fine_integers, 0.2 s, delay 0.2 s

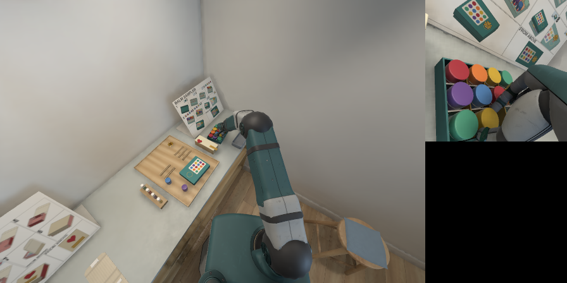R 708 229 43, 5 -10 -99, 89 46 0, 16, tips 15 26 125, 15 69 125, 7 45 65. Base. Head 9 51. Camera 15 185 815, 62 10 -78, 16 -99 0
70750,22924,4335,15855,25967,-846,1580,1533,2593,12450,1487,6863,12540,671,4483,6484,0,0,0,1593,8898

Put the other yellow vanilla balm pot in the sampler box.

70768,22875,4315,15855,25970,-848,2182,1528,2175,12459,1587,7163,12540,672,4485,6474,-2,2,3,1593,8898
